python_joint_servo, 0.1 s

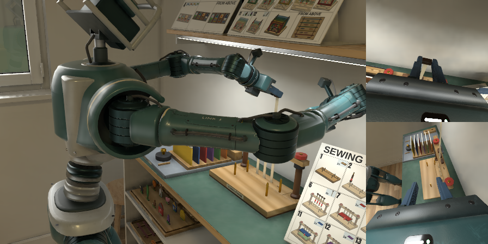R joints 90 43 -81 62 137 -84 -76, 563 -185 300, -7 79 -60, 99 10 1, 47. L joints 98 9 -86 90 36 -91 83, 604 -11 366, 88 10 -46, 11 -99 -1, 25. Torso joints 448. Base. Camera -128 -950 615, 37 88 -30, 92 -38 2
right.servo_j([1.565, 0.749, -1.405, 1.080, 2.384, -1.475, -1.331])
right.gripper.move(0.047)
left.servo_j([1.717, 0.163, -1.494, 1.567, 0.626, -1.581, 1.447])
left.gripper.move(0.025)
torso.move(0.448)
base.move(0.000, 0.000, 0.000)

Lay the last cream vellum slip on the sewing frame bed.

right.servo_j([1.569, 0.749, -1.405, 1.080, 2.384, -1.477, -1.326])
left.servo_j([1.716, 0.050, -1.507, 1.426, 0.616, -1.542, 1.441])
left.gripper.move(0.000)
torso.move(0.446)
